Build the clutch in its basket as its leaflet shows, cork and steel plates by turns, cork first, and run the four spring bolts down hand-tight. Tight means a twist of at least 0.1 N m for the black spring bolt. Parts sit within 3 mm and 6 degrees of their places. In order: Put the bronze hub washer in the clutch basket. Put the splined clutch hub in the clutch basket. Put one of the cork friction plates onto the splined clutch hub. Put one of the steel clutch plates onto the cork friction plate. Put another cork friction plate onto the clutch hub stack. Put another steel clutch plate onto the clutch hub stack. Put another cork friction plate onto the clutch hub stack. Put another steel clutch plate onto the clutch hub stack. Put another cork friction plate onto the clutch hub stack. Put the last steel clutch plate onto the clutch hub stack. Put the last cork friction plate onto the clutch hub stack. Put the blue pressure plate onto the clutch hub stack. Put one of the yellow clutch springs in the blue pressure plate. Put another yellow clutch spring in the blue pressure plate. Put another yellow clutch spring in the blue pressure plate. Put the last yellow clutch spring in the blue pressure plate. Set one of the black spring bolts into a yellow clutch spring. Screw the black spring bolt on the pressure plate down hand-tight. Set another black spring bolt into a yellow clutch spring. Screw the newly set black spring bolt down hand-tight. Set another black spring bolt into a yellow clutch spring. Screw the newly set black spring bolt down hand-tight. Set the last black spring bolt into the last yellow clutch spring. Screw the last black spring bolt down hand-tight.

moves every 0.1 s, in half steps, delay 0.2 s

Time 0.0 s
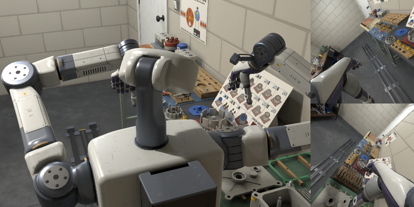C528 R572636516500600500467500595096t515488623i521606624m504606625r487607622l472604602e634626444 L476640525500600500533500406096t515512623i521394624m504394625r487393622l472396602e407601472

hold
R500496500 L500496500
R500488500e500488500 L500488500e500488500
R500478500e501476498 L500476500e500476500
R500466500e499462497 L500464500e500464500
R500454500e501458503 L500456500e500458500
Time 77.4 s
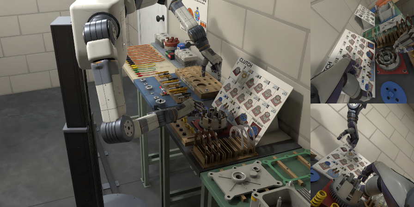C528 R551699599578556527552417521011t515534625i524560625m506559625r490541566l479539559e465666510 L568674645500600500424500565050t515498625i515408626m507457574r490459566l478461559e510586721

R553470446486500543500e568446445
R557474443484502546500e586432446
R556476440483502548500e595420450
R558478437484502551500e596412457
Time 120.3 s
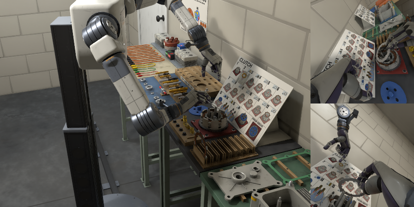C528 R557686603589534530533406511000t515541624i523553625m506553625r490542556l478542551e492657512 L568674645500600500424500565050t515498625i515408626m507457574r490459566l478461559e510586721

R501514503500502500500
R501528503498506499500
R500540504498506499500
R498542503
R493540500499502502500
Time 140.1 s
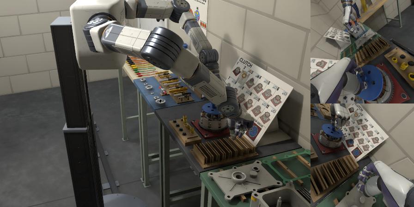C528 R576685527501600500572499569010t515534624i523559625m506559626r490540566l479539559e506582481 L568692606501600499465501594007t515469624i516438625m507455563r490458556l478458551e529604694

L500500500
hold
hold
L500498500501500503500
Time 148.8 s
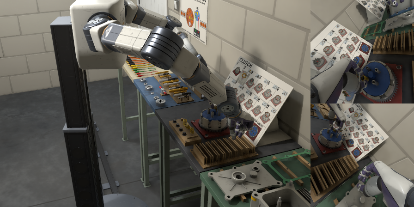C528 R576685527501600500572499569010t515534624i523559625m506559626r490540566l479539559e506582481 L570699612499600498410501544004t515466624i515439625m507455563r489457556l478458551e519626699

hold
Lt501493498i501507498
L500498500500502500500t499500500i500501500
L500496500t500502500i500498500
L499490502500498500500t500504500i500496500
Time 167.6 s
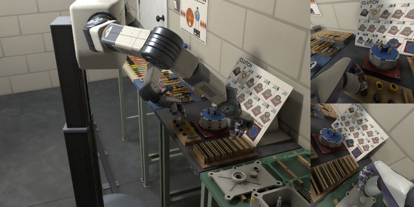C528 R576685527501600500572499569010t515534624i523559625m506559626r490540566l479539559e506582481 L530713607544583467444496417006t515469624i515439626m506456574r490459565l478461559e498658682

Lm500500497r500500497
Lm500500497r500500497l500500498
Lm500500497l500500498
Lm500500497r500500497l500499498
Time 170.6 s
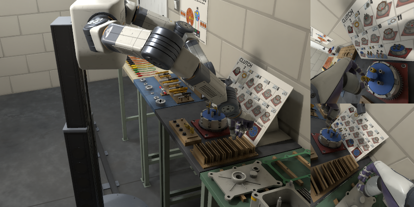C528 R576685527500600500572499569010t515534624i523559625m506559626r490540566l479539559e506582481 L561691609488599506456501410005t515468624i515440626m507456564r490458558l478459553e531623659

hold
hold
L500502500501500498500
L501506498505500496500
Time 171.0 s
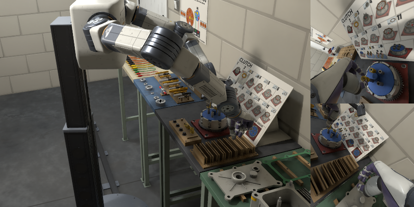C528 R576685527501600500572499569010t515534624i523559625m506559626r490540566l479539559e506582481 L561692609488599507456501410005t515468624i516440626m507456564r490458558l478459553e531623659

L499514497505500496500
L499520497505500496500
L500528500
L500532500
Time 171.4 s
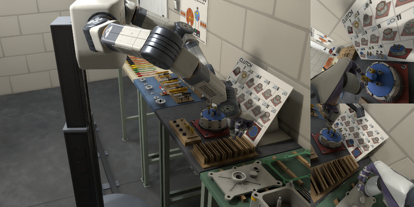C528 R576684527501600500572499569010t515534624i523559625m506559626r490540566l479539559e506582481 L562693609490599509456504410005t515468624i515440626m507456564r490458558l478459553e531624657

L500528500
L500522500
L500512500
hold
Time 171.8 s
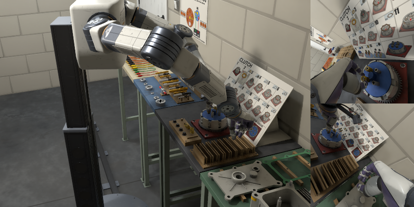C528 R576685527501600500572499569010t515534624i523559625m506559626r490540566l479539559e506582481 L562699609491599510456505410005t515468624i515440626m507456564r490458558l478459553e530627655

hold
L500500500500502500500t501495499i501505498
Lt500499500i500502500
L500496500t500501500i500499500
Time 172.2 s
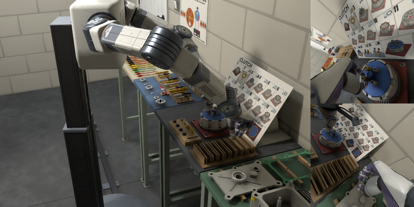C528 R576684527501600500572499569010t515534624i523559625m506559626r490540566l479539559e506582481 L562700609491599510456505410004t515467624i515440626m507456564r490458558l478459553e529627655

L498486499t500503500i500497500
L493466491498502499500t500504500i500496500
L483450481497510498500t500499500i499500500e512474507
L462460461495522497500t500502500i499496500m500500502r500501502l500500501
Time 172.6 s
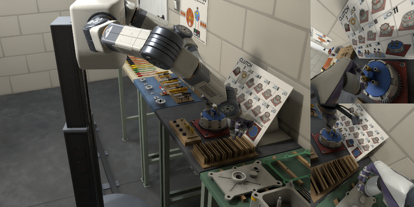C528 R576685527501600500572499569010t515534624i523559625m506559626r490540566l479539559e506582481 L561698609491599510456505411008t515470624i516438626m507456564r490458558l478459553e529627655

L444484446493532496500m500502504r500502503l500500503
L434510435490536497500i500497499m500501507r501503504
L436528436490538497500r501502503l500500503
L441544439490538497500r500500502
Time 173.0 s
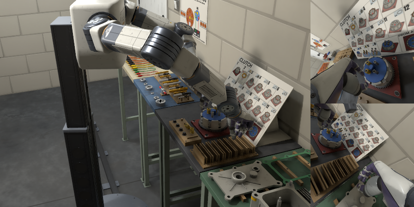C528 R576685527501600500572499569010t515534624i523559625m506559626r490540566l479539559e506582481 L553692600495600507442503419011t515472624i515434626m507457567r490460560l478459554e531624656

L447552445491538495500m500500502r500500502l500500502
L459556459493528496500m499500502r500499504l501502503e476544486
L473550475495516497500m499500502e471550494
L486534489497506501500m500499502r500500502l500501501e478536501
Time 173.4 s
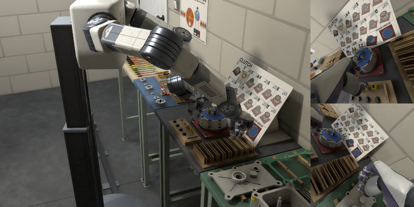C528 R576685527501600500572499569010t515534624i523559625m506559626r490540566l479539559e506582481 L542701589499600502423501436012t515472624i515433625m507457571r490461563l478459557e528629651

Lr499500501l500500501
hold
hold
L501508498
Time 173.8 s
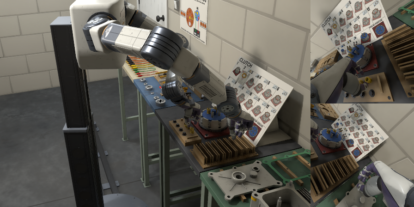C528 R576684527501600500572499569010t515534624i523559625m506559626r490540566l479539559e506582481 L540707586499600500420500440012t515472624i515433625m507457574r490460566l478461560e524635650

L502516497e488520500
L500526496e478534501
L501530498499500497500t500496500i500504500e473538502
L501524498e476530502
L500518500t500496500e482522503
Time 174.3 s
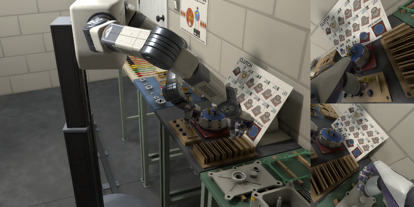C528 R576685527501600500572499569010t515534624i523559625m506559626r490540566l479539559e506582481 L540709586499600500420500440012t515472624i515433625m507457574r490460566l478461560e522639650

L500508500500500500500t500496500i500504500e492512502
hold
Lt500496500i500504500
L500500500t500497499i500503499r500499499l501500499
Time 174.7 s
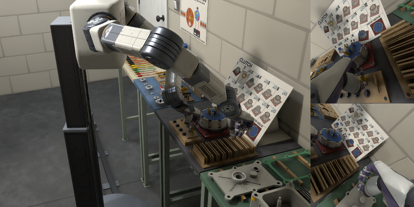C528 R576685527501600500572499569010t515534624i523559625m506559626r490540566l479539559e506582481 L540713586500600500420500440006t515468624i515437625m507457574r490460566l478461560e518644650

Lm500500498r500500497l501500497
Lt501494499i501505499m500500497
Lm500500497r500500497
Lm500500497r500499498l500499498
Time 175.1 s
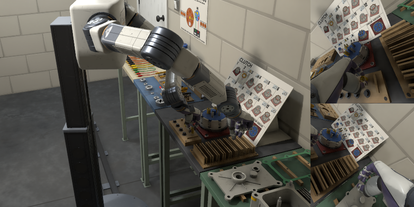C528 R576685527501600500572499569010t515534624i523559625m506559626r490540566l479539559e506582481 L540713586500600500420500440005t515467624i515438625m507456573r490460565l479461558e519644650

Lt500496499m500500497r500499498
hold
hold
L500484500e497504505
L503464502500498500500
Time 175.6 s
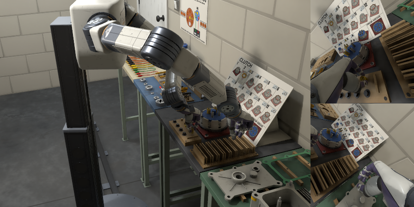C528 R576685527501600500572499569010t515534624i523559625m506559626r490540566l479539559e506582481 L540713586500600500420500440004t516466625i516439626m507456569r490460562l479460556e519644650

L515438509500490500500t500495499i500504499r500499499l500500499
L534422518500482500500
L554418527500474500500i500502499
L569426536500468500500t499498501i500502501m499500506r500501505l501501505
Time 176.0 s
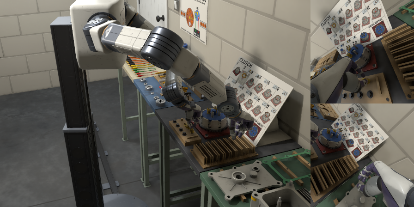C528 R576684527501600500572499569010t515534624i523559625m506559626r490540566l479539559e506582481 L540709586500600500421500439000t515463624i516442625m507456568r490460562l479460556e519643652

L584436543500464500500i500501501e528460512
L589450546500464500500t500497501i500501501e536442510
L592468548502466501500t500497500i500504500e535440507
L590488549500468500500i500505500e525456501
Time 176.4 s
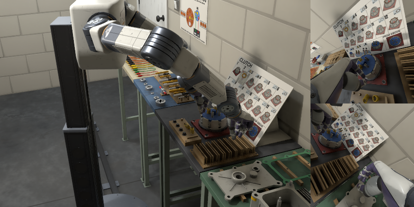C528 R576685527501600500572499569010t515534624i523559625m506559626r490540566l479539559e506582481 L554692593500600500436500423000t515460624i516444625m506457573r490460565l479461559e524637655

L571512537500476500500t500498499i500502499
L547528526500486500500t500492498i501507498m500500499r500500499l500500498
L522528511t501491497i502508497m500500497r500500497l500500497
L507514504t501492498i501505498
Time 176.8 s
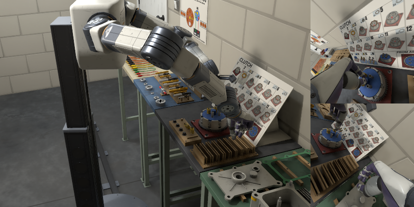C528 R576685527501600500572499569010t515534624i523559625m506559626r490540566l479539559e506582481 L571688602500600500454500411000t515459625i516446626m506456574r490460566l479461560e529628655

L500502500t501498499i499500500m500500497l500500498
Lt500497499i499500500m501500500r500499500l501500500
Lm500500502r500500502l500500501
Lt501490497i501507497m500500501r500499500l500500501
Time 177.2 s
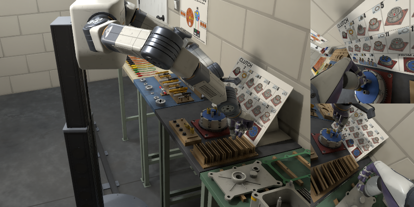C528 R576684527501600500572499569010t515534624i523559625m506559626r490540566l479539559e506582481 L574692603500600500456500410000t515460625i517449625m506456571r490460563l479461557e528629654

Lm500500498r500499498l500499499
Lt501492498i501505498m500500497r500500497l501499498
Lt501497499i500499500m500500499r500500499l501500499
Lm500500502r500501502l500501501
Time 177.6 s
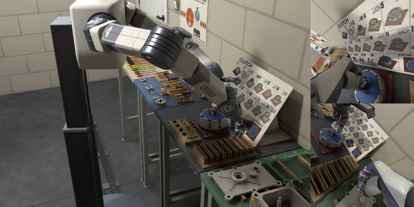C528 R576685527501600500572499569010t515534624i523559625m506559626r490540566l479539559e506582481 L574692603500600500456500410000t514460625i517450625m506456571r490459563l478460557e528629654

Lm500500503r500500503l500501503
Lm500500503r500500503
Lm500500502
hold
Lm500500501r500500501
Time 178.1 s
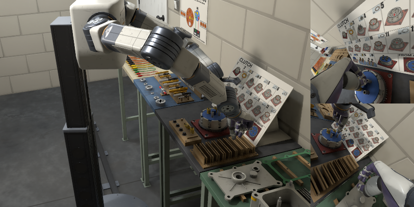C528 R576685527501600500572499569010t515534624i523559625m506559626r490540566l479539559e506582481 L574692603500600500456500410000t515461625i517450625m506456573r490460565l479461559e528629654

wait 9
Ll500500501
hold
hold
hold
hold
hold
hold
hold
L482494491500504500500t501497499i500498500
L459488478500512500500t500502500i499493501
L434496466500524500500t501509500i498484502
L416510457500532500500t500511499i498485501
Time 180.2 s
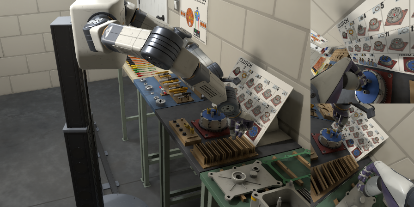C528 R576685527501600500572499569010t515534624i523559625m506559626r490540566l479539559e506582481 L573691603500600500455500411000t515461625i517450625m506456574r490460566l478461560e528629655

L408524455500536500500i498484500e489520498
L409534453500538500500i499491499e489520491
L415544454500538500500t500502500i500497499e485522486
L422554458499536502500i500501499e481528484
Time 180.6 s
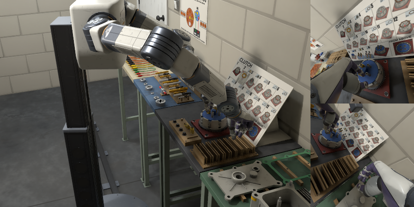C528 R576685527501600500572499569010t515534624i523559625m506559626r490540566l479539559e506582481 L560692596500600500441500419007t515469625i515438627m506456574r490460566l478461560e527632655

L440556469499526502500e481526484
L460552481500516500500
L482532491
hold
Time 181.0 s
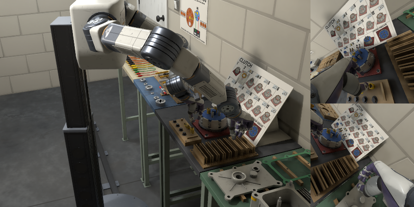C528 R576685527501600500572499569010t515534624i523559625m506559626r490540566l479539559e506582481 L542702587500600500422500438012t515473624i515434625m506456574r490460566l478461560e523637652

hold
L500500500
hold
L500504500
L500514500e491512499
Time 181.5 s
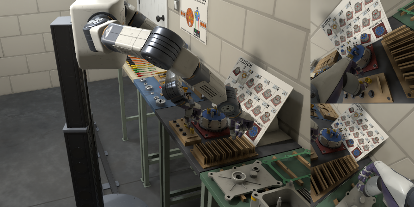C528 R576685527501600500572499569010t515534624i523559625m506559626r490540566l479539559e506582481 L540707586500600500420500440012t515473624i515434625m506456574r490460566l478461560e522639651

L500524500e484524500
L500530500e479528499
L502526501
L500518500
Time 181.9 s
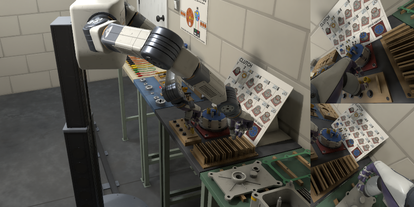C528 R576685527501600500572499569010t515534624i523559625m506559626r490540566l479539559e506582481 L540710586500600500420500440012t515473624i515434625m506456574r490460566l478461560e520641651

L500510500500500500500
hold
hold
Lt500495500i500505500
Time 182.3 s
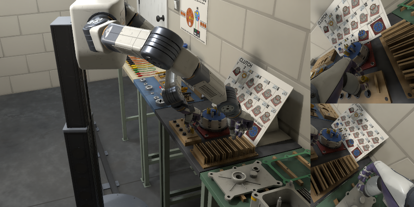C528 R576684527501600500572499569010t515534624i523559625m506559626r490540566l479539559e506582481 L540713586500600500420500440012t515473624i515434625m506456574r490460566l478461560e518644651

hold
Lt500495500i500505500
Lt500495500i501505500
Lt501496499i501504499l500500499
Lt501493498i501508498m500500497r500500497l501500497
